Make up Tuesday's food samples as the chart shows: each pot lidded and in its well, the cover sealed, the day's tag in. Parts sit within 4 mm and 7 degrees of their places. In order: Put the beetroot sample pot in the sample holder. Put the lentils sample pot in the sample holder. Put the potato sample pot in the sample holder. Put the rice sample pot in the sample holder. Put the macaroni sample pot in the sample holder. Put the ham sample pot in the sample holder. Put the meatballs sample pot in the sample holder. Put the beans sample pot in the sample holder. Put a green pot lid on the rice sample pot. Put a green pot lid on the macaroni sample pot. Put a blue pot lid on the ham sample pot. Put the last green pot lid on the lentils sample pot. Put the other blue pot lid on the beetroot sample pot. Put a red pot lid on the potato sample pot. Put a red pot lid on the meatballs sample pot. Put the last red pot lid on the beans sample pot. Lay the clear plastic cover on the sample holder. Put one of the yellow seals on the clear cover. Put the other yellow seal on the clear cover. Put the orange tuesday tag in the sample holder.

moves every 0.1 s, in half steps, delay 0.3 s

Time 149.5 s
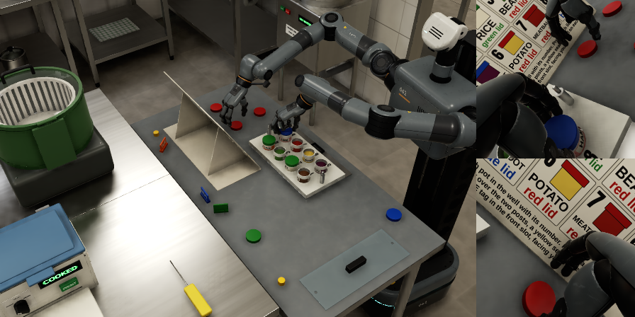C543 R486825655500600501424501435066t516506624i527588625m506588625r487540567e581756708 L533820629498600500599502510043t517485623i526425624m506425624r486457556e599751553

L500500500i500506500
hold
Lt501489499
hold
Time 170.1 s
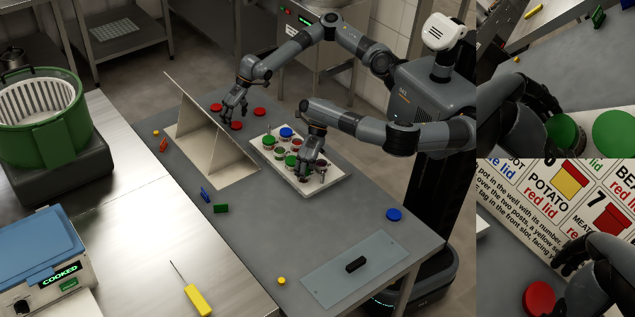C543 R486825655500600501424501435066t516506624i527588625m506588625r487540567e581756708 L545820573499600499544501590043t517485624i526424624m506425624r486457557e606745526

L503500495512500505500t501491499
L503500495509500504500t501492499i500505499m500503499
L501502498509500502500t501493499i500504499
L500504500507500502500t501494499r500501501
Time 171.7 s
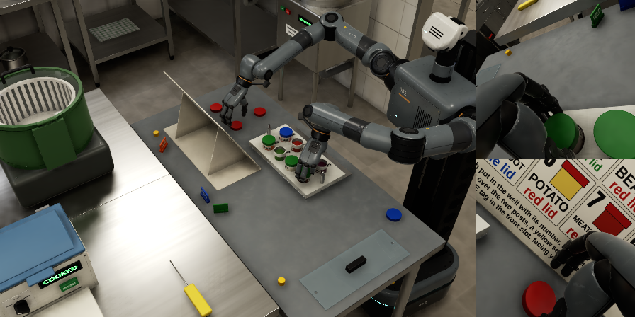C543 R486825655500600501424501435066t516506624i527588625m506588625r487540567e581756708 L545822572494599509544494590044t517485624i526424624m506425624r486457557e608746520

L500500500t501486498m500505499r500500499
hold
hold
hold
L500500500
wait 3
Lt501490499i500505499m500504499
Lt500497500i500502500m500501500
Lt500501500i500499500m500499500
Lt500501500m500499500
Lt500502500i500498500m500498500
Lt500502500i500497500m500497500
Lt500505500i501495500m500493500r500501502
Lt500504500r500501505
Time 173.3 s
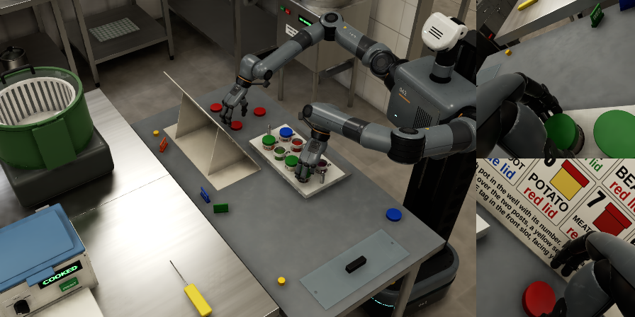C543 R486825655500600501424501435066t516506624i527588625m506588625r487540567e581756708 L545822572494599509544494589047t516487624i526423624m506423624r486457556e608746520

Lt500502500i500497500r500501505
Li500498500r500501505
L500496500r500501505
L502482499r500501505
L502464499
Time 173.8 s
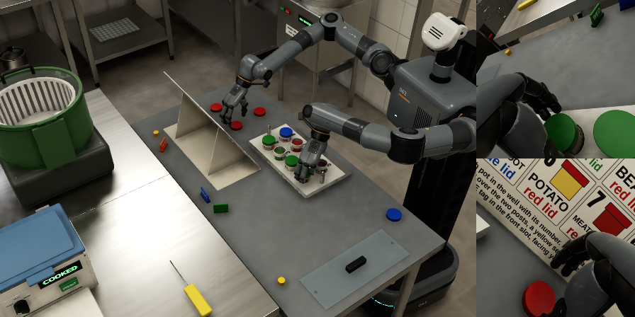C543 R486825655500600501424501435066t516506624i527588625m506588625r487540567e581756708 L545822572494599510544494589057t516491624i527418624m506417624r487458560e608746520

L506442498
L515430494500498500500
L539442482499490498500
L562466468498482499500t500502500i500497500m500497500
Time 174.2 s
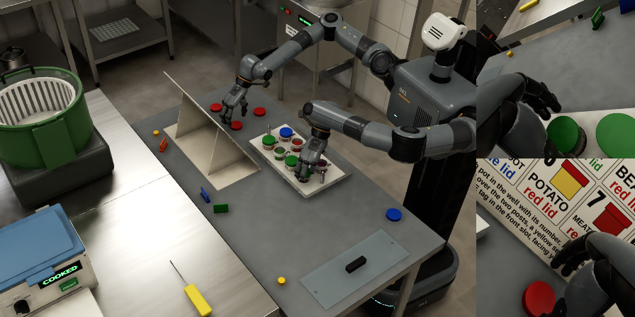C543 R485826655500600501424501435066t516506624i527588625m506588625r487540567e581756708 L546818572494599510544494589057t516490624i527417624m506417624r487459566e609744519

L576486460497480497500t500503500i500496500m500496500
L582496456497480497500m500497500
L584502456497478497500
L584502456497478495500e539480467
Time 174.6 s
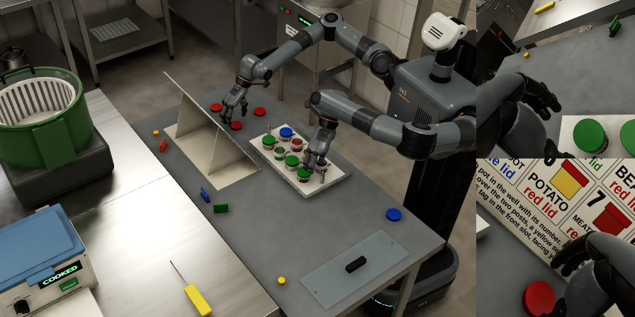C543 R486826655500600501424501435066t516506624i527588625m506588625r487540567e581756708 L553806568494599509538494592058t516490624i527416624m506416624r487459566e614738515

L583502454497478495500e544468472
L583500452497478497500e548476469
L579500453497478497500e551476472
L579502453497478495500e552474476
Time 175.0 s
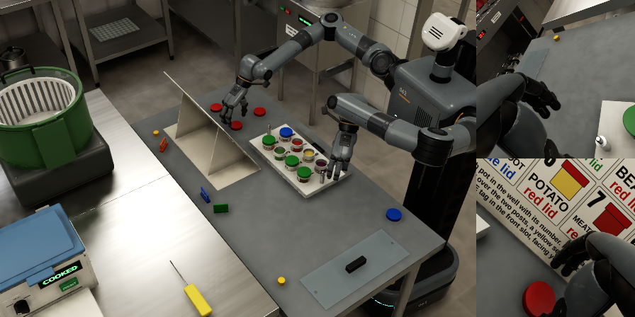C543 R486825655500600501424501435066t516506624i527588625m506588625r487540567e581756708 L571806559494600506523495597063t516493624i527413624m506413624r487459566e622735506

L579502455497478495500e551482474
L582502456497478495500e554494470
L582504456497478495500
L582506456497478497500
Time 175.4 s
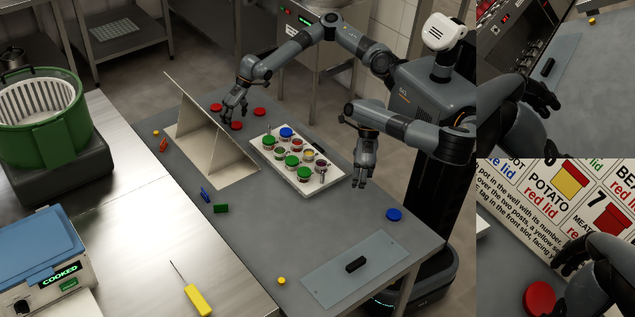C543 R486826655500600501424501435066t516506624i527588625m506588625r487540567e581756708 L588806549495600503508497600063t516493624i527413624m506413624r487459566e633729500

L581510454497478497500
L576520458497478495500
L552546470497486497500
L527572485498494499500
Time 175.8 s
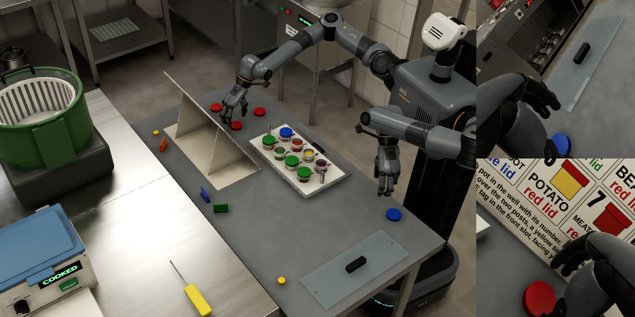C543 R486825655500600501424501435066t516506624i527588625m506588625r487540567e581756708 L605807539497600501492499600063t516493624i527413624m506413624r487459566e646729493

L511580495e463528499
L504574499
L502556499
L502542499
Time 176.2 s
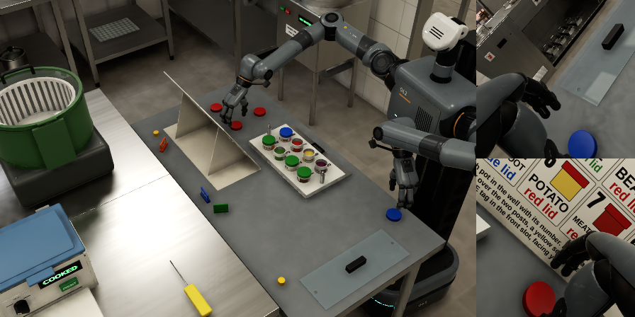C543 R486825655500600501424501435066t516506624i527588625m506588625r487540567e581756708 L617816532499600499481501598063t516493624i527413624m506413624r487459566e652734488

L500530500
L500522500
L500514500
L502510499
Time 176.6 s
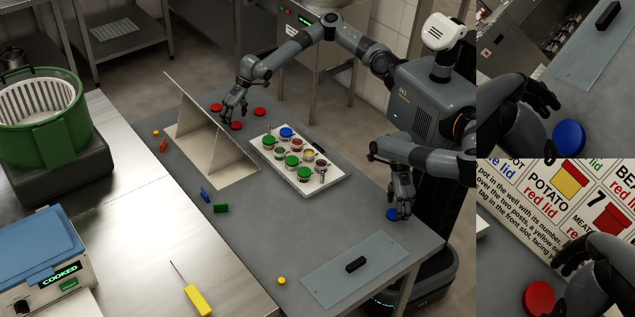C543 R486825655500600501424501435066t516506624i527588625m506588625r487540567e581756708 L617829532499600499481501598063t516493624i527413624m506413624r487459566e645739489

hold
hold
hold
L500502500t501498500i500502500
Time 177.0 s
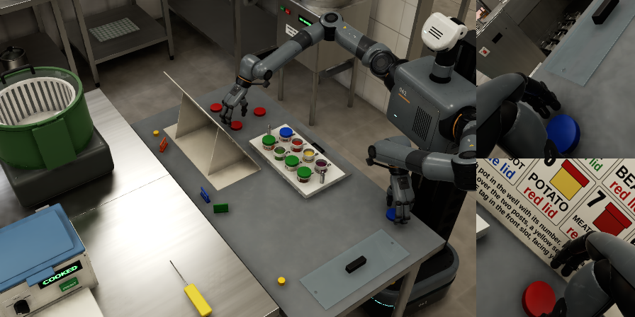C543 R486825655500600501424501435066t516506624i527588625m506588625r487540567e581756708 L617833532499600499481501598063t516493624i527413624m506413624r487459566e643741489

L499504498t501493500i500504500m500503500r500500499
L499504498t500497500i500503500m500502500r500501500
L499504498t500495500i500503500m500503500
L502506499t500501500i500501500r500500501
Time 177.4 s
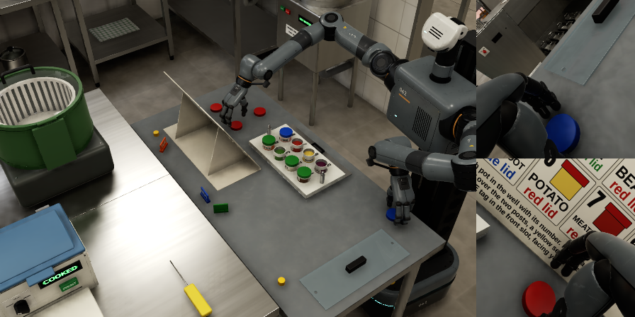C543 R486825655500600501424501435066t516506624i527588625m506588625r487540567e581756708 L618833532499600499481501598062t517492624i527414624m506413624r487459566e643742489

hold
L500500500t500502500
hold
hold
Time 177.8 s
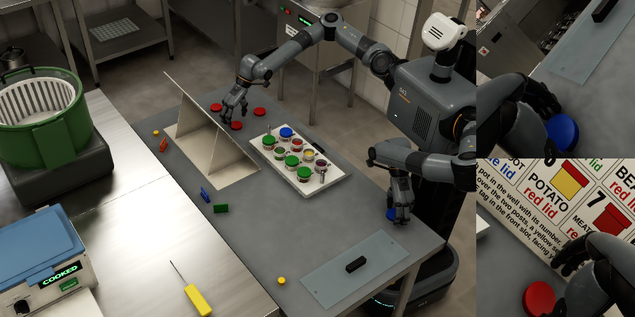C543 R486825655500600501424501435066t516506624i527588625m506588625r487540567e581756708 L618834532499600499481501598056t517488624i527417624m506416624r487460567e643742489

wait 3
Lt500495500i499505500m500505500
hold
L502502499i500505500m500505500
Lt500496500i500504500m500505500
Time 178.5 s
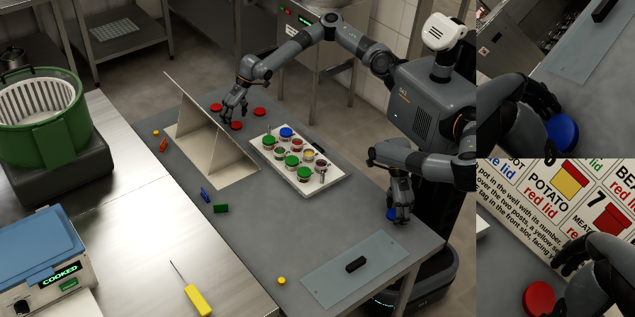C543 R486825655500600501424501435066t516506624i527588625m506588625r487540567e581756708 L617834532499600499481501598057t517490624i527417624m506416624r487460567e643742489

Lt500496500
Lt500496500
hold
Lt501484498i500507500m500506499r500500498
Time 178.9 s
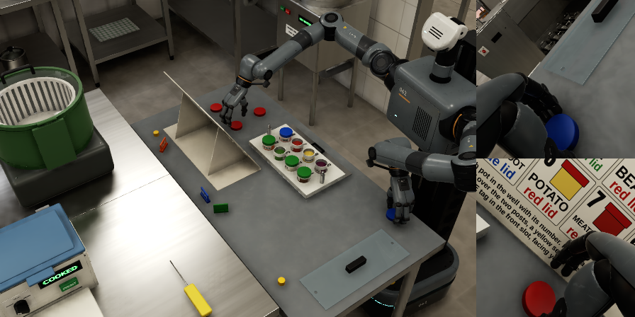C543 R486825655500600501424501435066t516506624i527588625m506588625r487540567e581756708 L618834532499600499481501598048t517487624i526422624m506422624r487460567e643742489

Lt501474495i499512498m500511497r500500497
hold
L500502500t501478496i499512498m500512497r500500497
Lt502483497i499510499m500509498r500500497
Lt502486498i499508499m500508499
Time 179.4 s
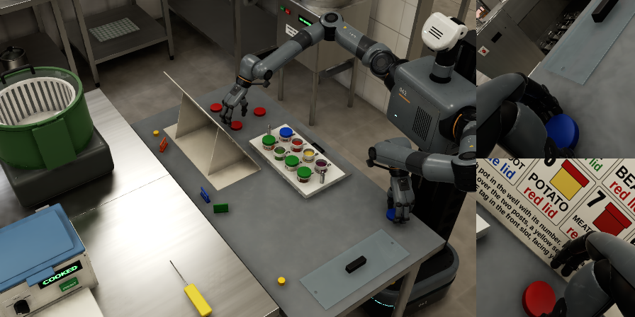C543 R486825655500600501424501435066t516506624i527588625m506588625r487540567e581756708 L618834532499600499481501598042t517483623i526424625m506424624r487460564e643742489

L500492500t502489499i500506499m500506499r500500497
L500472500t501491499m500505499
L502450499t501492499i500505499r500500497
L502432501t500493499i500504499m500504499r500499497
L499422504r500499498
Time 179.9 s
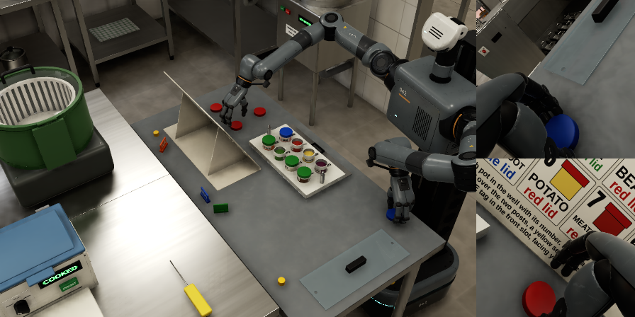C543 R486825655500600501424501435066t516506624i527588625m506588625r487540567e581756708 L617833532499600499481501598043t517484624i526425625m506425625r487460561e643742489

L494418508i500503500r500498499
L485428514499506498500t501490499i500504500
L476452521499518498500t501489499i500505500m500505499
L470476526500528500500r500500499
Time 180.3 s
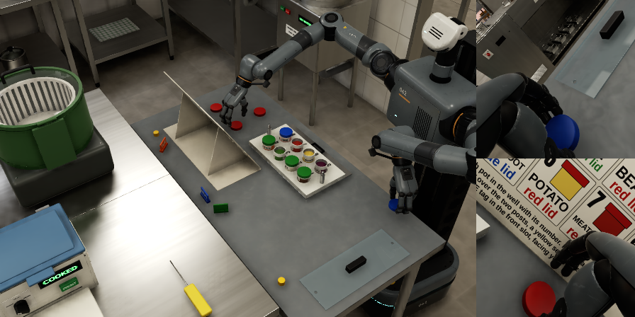C543 R486825655500600501424501435066t516506624i527588625m506588625r487540567e581756708 L618820532499600499481501598044t517485624i526425624m506425625r487459558e650735488

L463490532500534500500t501490499r500500499e468482521
L460496535500534500500t501491499
L458498538500534500500i500504499m500504499
L458500538500534500500t501492499
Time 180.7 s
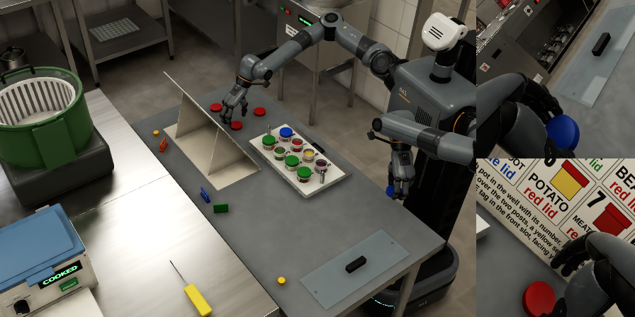C543 R486825655500600501424501435066t516506624i527588625m506588625r487540567e581756708 L613808536499600499493501600044t517485624i526425625m506425625r486457557e651730490

L458500536501534502500
L460500537501534502500r500500501
L460500537500534500500t501490499
L459500540502534499500i500505500m500505499
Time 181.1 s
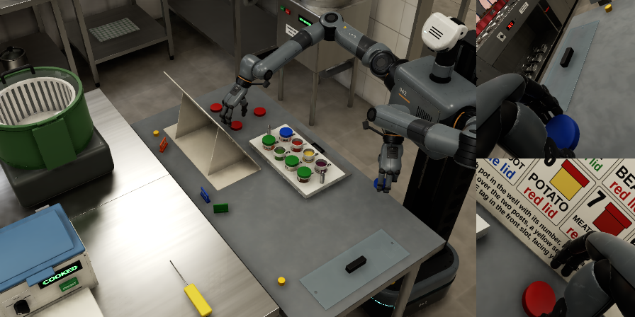C543 R486825655500600501424501435066t516506624i527588625m506588625r487540567e581756708 L604808544499600498518502598044t517485624i526425625m506425625r486458557e642728495

L458500538502534501500r500500499
L458500538501534502500
L456500538500534500500t500490499m500504499
L457498540500534500500t500491499i500504499e480494520
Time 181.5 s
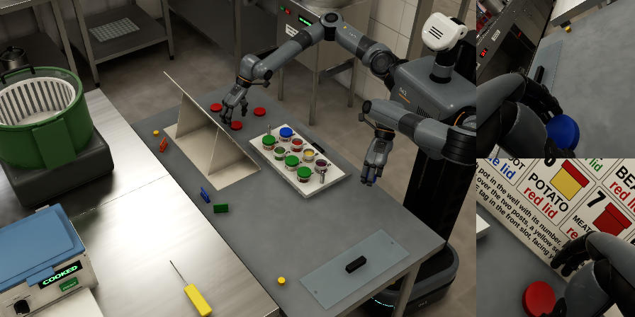C543 R486825655500600501424501435066t516506624i527588625m506588625r487540567e581756708 L595808553499600499542501591044t517485624i526424625m506425625r486458557e636728499

L459498540501532502500t500492499
L461498539501532502500r500500501
L461500539501534502500
L458500538501534502500t501491499
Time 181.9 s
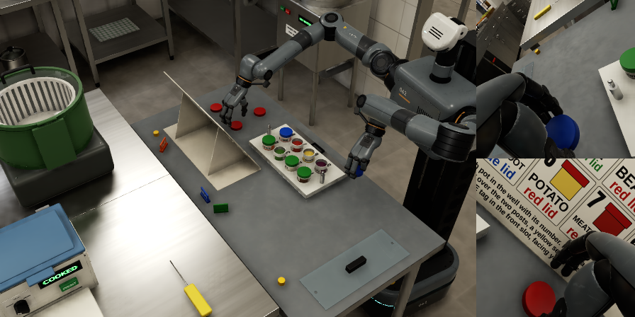C543 R486825655500600501424501435066t516506624i527588625m506588625r487540567e581756708 L586808561499600499564501577044t517485624i526425625m506425625r486458556e631727503

L460500537502534499500t501490499
L460500537502534499500
L460500537501534502500r500500499
L460500535501534502500
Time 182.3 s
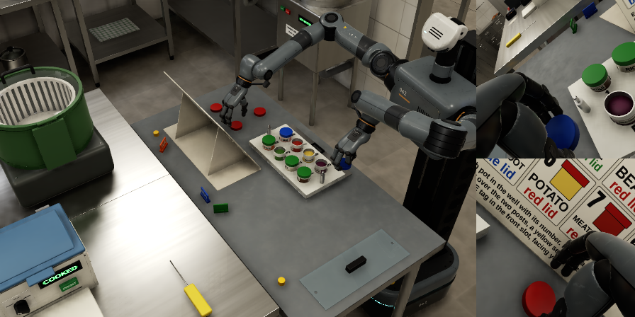C543 R486825655500600501424501435066t516506624i527588625m506588625r487540567e581756708 L577808570498600499581502559044t517485624i526425625m506425625r486458557e626728506

L463502534500534500500
L468506529502530499500
L474514527502522501500
L480522520501514502500
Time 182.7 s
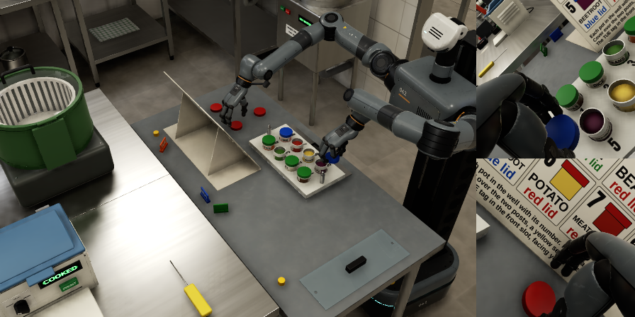C543 R486825655500600501424501435066t516506624i527588625m506588625r487540567e581756708 L568808578498600499593502536044t517485624i526425625m506425625r486458557e623730508

L490528511
L497528503
L500524500502500499500
L501516498
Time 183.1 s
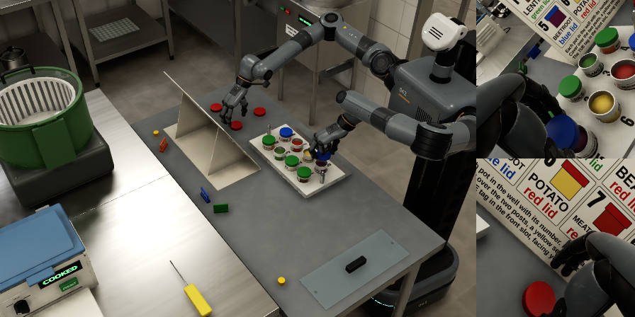C543 R486825655500600501424501435066t516506624i527588625m506588625r487540567e581756708 L562811584498600500598502519044t517485624i526425625m506425625r486458556e620733510

L501510498
L500506500
hold
hold
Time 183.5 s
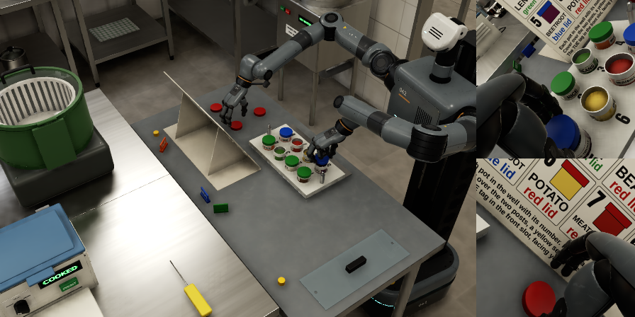C543 R486825655500600501424501435066t516506624i527588625m506588625r487540567e581756708 L562816584499600500598501519044t517485624i526425625m506425625r486458556e618736510

hold
L500500500498500499500
L499504502493500496500
L497506503488500495500
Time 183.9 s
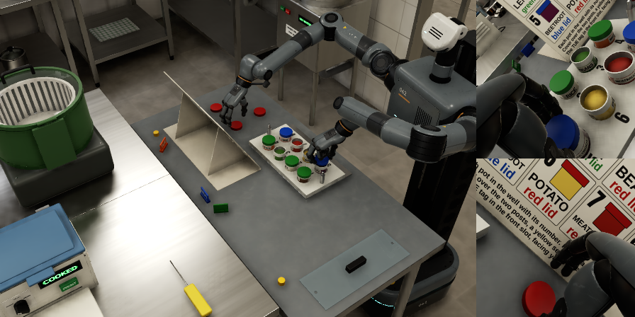C543 R486825655500600501424501435066t516506624i527588625m506588625r487540567e581756708 L562817584499600500598501519044t517485624i526425625m506425625r486458556e618736510

L497506505487500497500
L499506502489500499500
L501504502
L500502500
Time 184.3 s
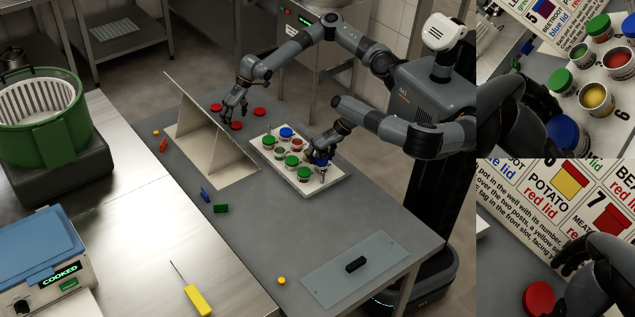C543 R486825655500600501424501435066t516506624i527588625m506588625r487540567e581756708 L561818584501600494598500519044t517485624i526425625m506425625r486458556e616736513

L501502498
L501502498504500501500
L503502495507500502500
L503502495509500502500
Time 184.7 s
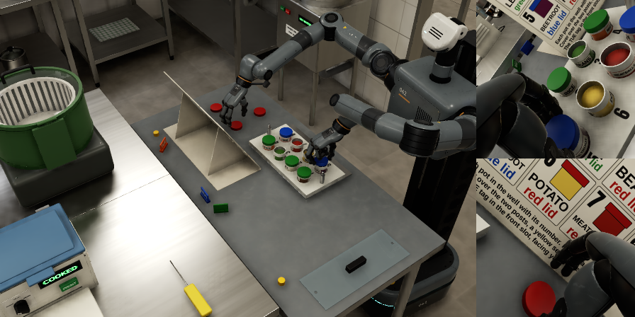C543 R486825655500600501424501435066t516506624i527588625m506588625r487540567e581756708 L561818585502600491598500519044t517485624i526425625m506425625r486458556e614736516

L501502496511500501500
L499504496511500501500
L499506498509500502500
L502508499
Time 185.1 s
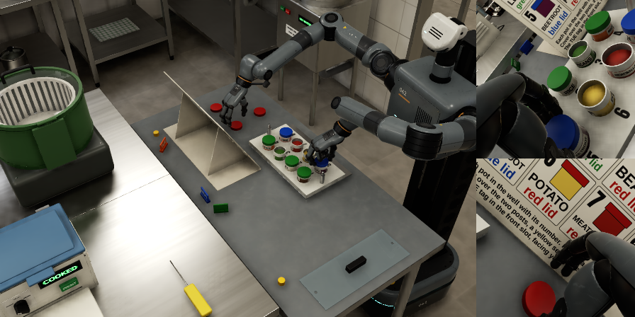C543 R486825655500600501424501435066t516506624i527588625m506588625r487540567e581756708 L562819584501600496598500519044t517485624i526425625m506425625r486458556e616736513

L500506500
L500506500
L500506500
hold
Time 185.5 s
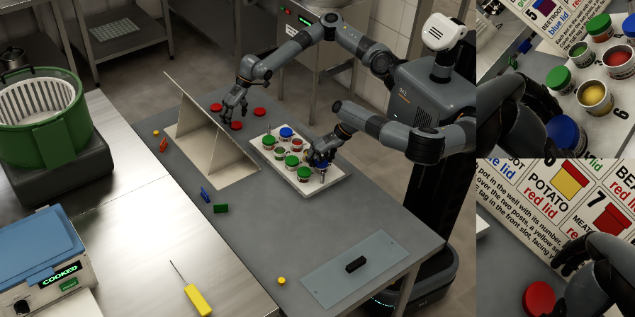C543 R486825655500600501424501435066t516506624i527588625m506588625r487540567e581756708 L562820584500600501598500519044t517485624i526425625m506425625r486458556e617738510

L502506499
L502508501
hold
L500504500i500505500m500505499
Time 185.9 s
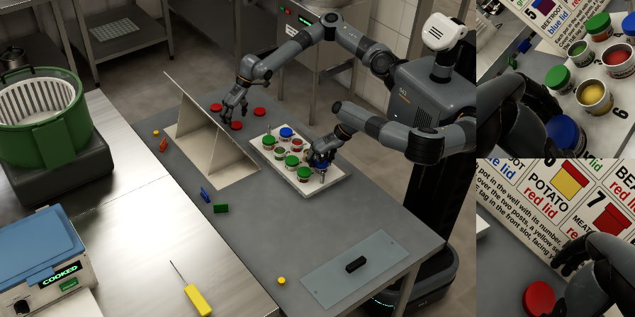C543 R486825655500600501424501435066t516506624i527588625m506588625r487540567e581756708 L562821584499600501598500519044t517485624i526425625m506425624r486458556e617738510

Lt501489499
hold
L500500500i500505499
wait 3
L500500500
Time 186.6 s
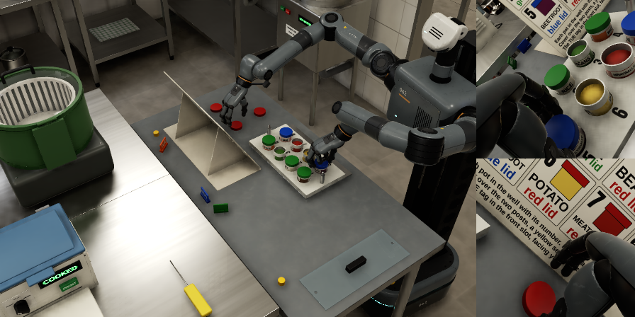C543 R486825655500600501424501435066t516506624i527588625m506588625r487540567e581756708 L562821584500600501598500519043t517485624i526425625m506425624r486458556e617739510

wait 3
Lt501492499i500504499m500504499
Lt500497500i500501500m500501500
Lt500501500i500499500m500499500
Lt500501500i500499500
Lt500502500i500498500m500498500
Lt500502500i500497500m500497500
Lt500506500i501494500m500493500r500501502
Lt500504500r500501505
Lt500502500i500496500r500501505
Lr500501505
L500496500t500499500r500501505
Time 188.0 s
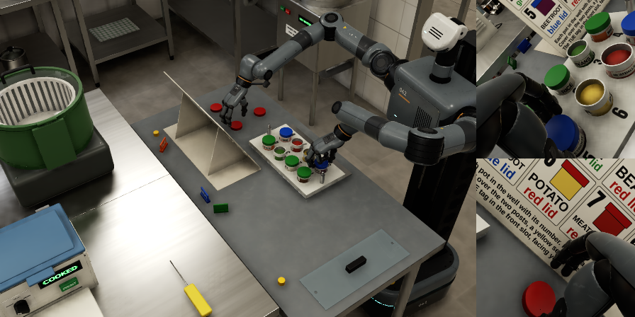C543 R486825655500600501424501435066t516506624i527588625m506588625r487540567e581756708 L562821584500600501598500519051t517489624i527421625m506421625r487458557e617739510

L500482500r500501505
L501462498
L502440491
L502428485500498500500
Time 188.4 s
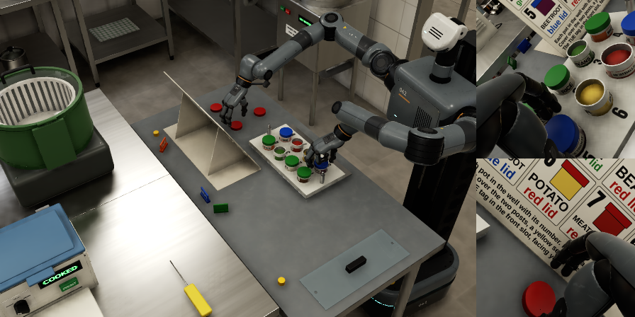C543 R486825655500600501424501435066t516506624i527588625m506588625r487540567e581756708 L562821584500600501598500519057t517491624i527417625m506417625r487459563e617738510

L503444472500486500500
L506470461500474500500
L507490449499466498500
L507496440499464498500t500497500i500503500m500503500
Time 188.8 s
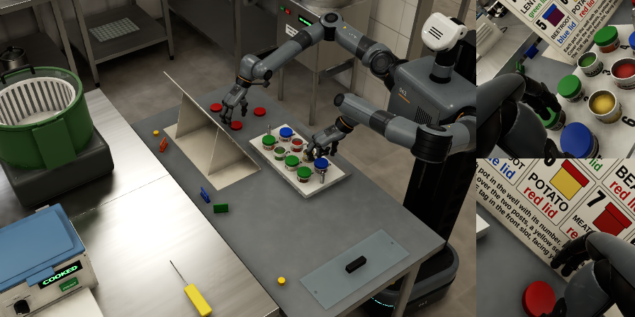C543 R486825655500600501424501435066t516506624i527588625m506588625r487540567e581756708 L562810582499600501598500519057t517490624i527417625m506417625r487460566e621734508

L509500438500466500500t500496500i500502500m500502500
L511500439500466500500t501489499i500506500m500505499r500500498
L511500439500466500500t500499500i500501500m500501500r500500501
L511500439498466501500t500492499i500505499m500505499r500500499
